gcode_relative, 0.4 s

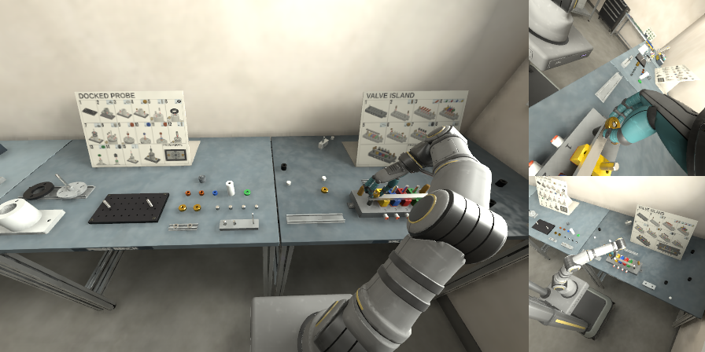R 413 -212 85, 0 0 -100, 1 100 0, 18, tips 13 24 105, 18 54 106, 4 55 105. Base. Camera 22 155 551, 72 -2 -69, -3 -100 0

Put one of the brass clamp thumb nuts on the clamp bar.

G91 G1 X0.1 Y0.6 Z-0.5 A0.0 B-0.1 C-35.0 S3.2
